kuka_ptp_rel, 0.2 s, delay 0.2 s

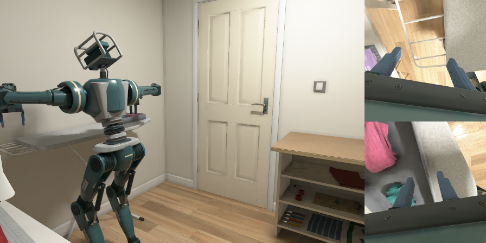R joints 87 89 -87 85 -90 90 -93, 371 -581 959, 0 0 -100, -100 2 0, 45. L joints 102 75 -95 110 95 -95 11, 400 369 1007, -1 0 -100, -41 -91 0, 90. Torso joints 394. Base. Camera -1246 1024 1286, 55 -81 -18, -83 -56 0

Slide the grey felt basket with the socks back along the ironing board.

R: PTP_REL {A1 -1.15, A2 -0.25, A3 -0.71, A4 -0.30, A5 0.16, A6 -1.84, A7 -0.06}
